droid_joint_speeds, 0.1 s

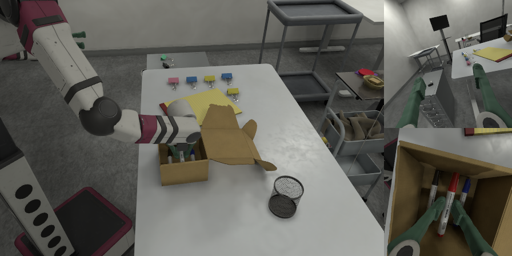R joints -12 49 69 -111 60 -72, 289 -438 811, 17 17 -97, 70 -71 0, 13. L joints -3 27 63 -45 55 -123, 456 296 953, 78 -62 -7, -63 -78 -4, 100. Torso joints 865. Camera -220 -889 1495, 60 48 -65, 63 -78 0

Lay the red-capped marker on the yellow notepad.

[-0.21, 0.49, 0.63, 0.28, 0.14, 0.49, 1.00, 0.00, 0.00, 0.00, 0.00, 0.00, 0.00, 0.00, 0.000]
